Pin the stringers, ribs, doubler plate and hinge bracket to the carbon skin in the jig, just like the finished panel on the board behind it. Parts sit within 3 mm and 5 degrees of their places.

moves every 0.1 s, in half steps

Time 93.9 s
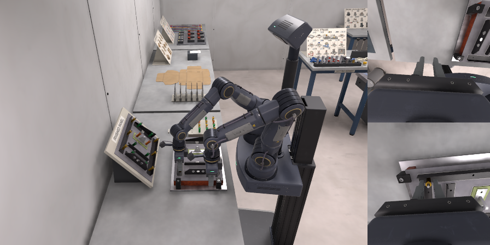C532 R486755545500600500502500600024e544651574 L522720481500600500502500600022e590622479

R502472500
R505458505
R509458513
R520466537500500500504
R537482565
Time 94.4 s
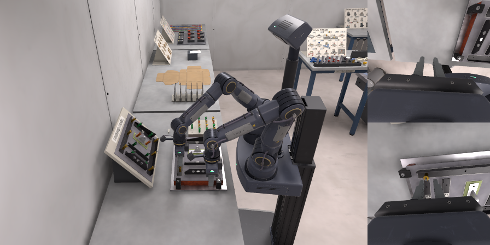C532 R488746548500600500502500600024e547645578 L522720481500600500502500600022e590622479

R550492588
R559498602
R562498604
R565498602
R561498600
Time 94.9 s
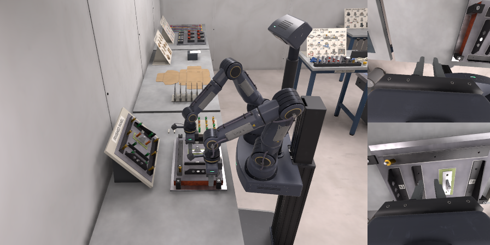C532 R503746574500600499502501600028e556632594 L522720481500600500502500600022e589622479

R559498600
R557498601
R557498599
R555500599
R556498603e538482555
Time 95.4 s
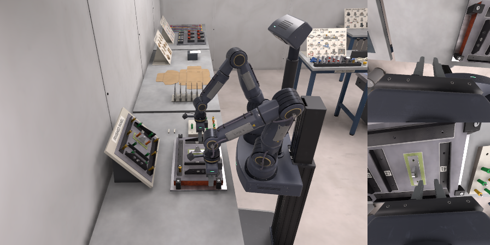C532 R517745600500600499502501600028e565625611 L522720481500600500502500600022e589622479

R556496605e540484553
R558496605
R556498603
R557498601
R555498599
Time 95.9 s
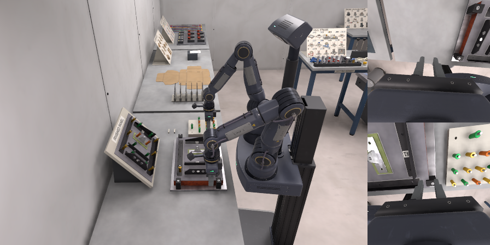C532 R532745628500600499502501600028e577622626 L522720482500600500502500600022e589622479

R557498599
R550512586
R540534567
R525546541
R510542517
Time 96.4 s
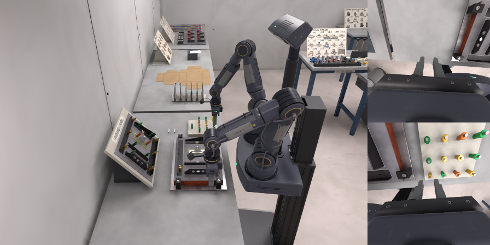C532 R542750647500600499502501600028e579623635 L522720482500600499502501600022e589622479

R503528506
hold
hold
hold
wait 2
R500500498
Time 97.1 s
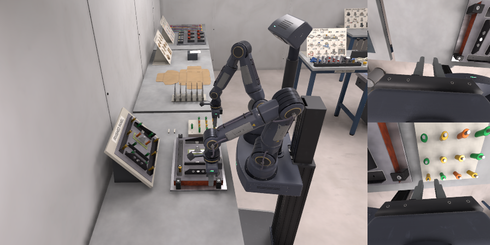C532 R543754649500600500502500600028e575625636 L522720482500600499502501600022e589622479

hold
hold
hold
R502508500
R502518498
R502526500
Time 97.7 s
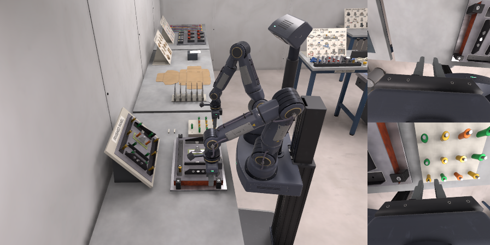C532 R543756648500600500502500600028e572626636 L522720482500600499502501600022e589622479

R504528502
R504526500
R502518500
R502508500
R502502500
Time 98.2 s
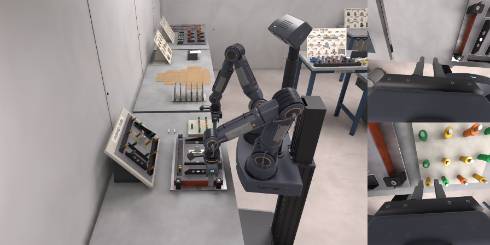C532 R543762649500600500502500600028e566629638 L522720482500600499502501600022e589622479

hold
R502500500500500500472
hold
hold
hold
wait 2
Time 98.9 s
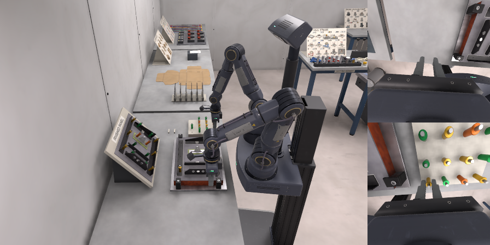C532 R543762649501600500502500600015e566629638 L522720482500600499502501600022e589622479

R502496500
R502488498
R502478498
R502464498
R500452500
